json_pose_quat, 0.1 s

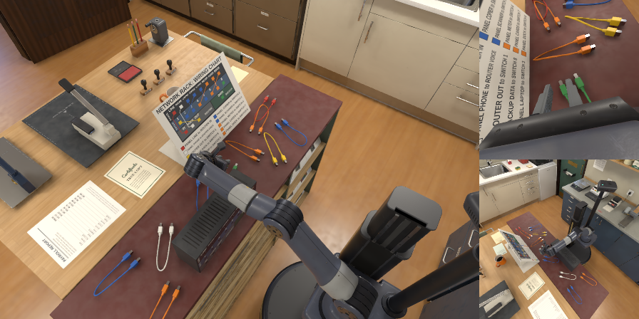R -111 -646 937, -70 -5 -71, -7 100 0, 28. Base. Camera 473 -171 2005, -48 -32 -82, -57 82 0
{"arm": {"position": [-0.111, -0.646, 0.937], "rotation": [0.381, 0.033, -0.924, 0.012], "gripper": 0.028}, "base": [0.000, 0.000, 0.000]}

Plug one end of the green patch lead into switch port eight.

{"arm": {"position": [-0.112, -0.646, 0.932]}}
